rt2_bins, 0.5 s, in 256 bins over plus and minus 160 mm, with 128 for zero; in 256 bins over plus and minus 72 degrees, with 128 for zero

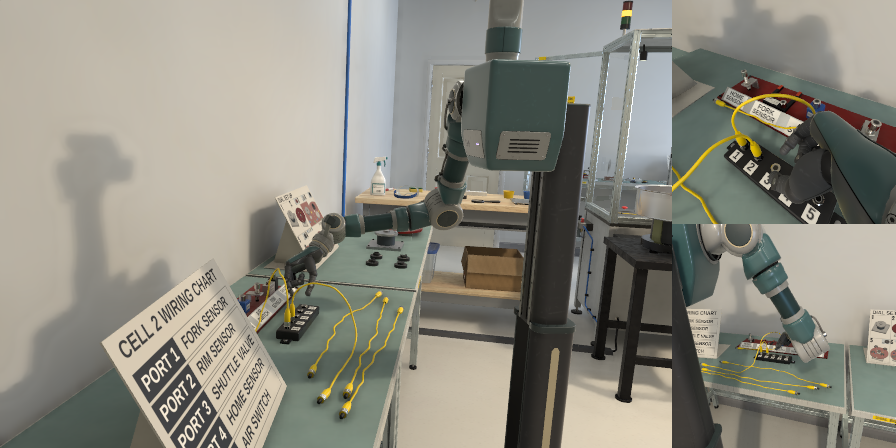R 482 -199 87, -7 63 -78, 100 6 -4, 13, tips 15 28 124, 15 68 125, 6 43 71, -10 40 63, -22 40 57. Base. Camera 459 1193 535, -5 -98 -18, -100 4 3

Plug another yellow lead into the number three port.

0 33 65 127 63 124 118 222 128 128 128 128 128 128 128 128 130 128 127 130 129 128 129 128 128 128
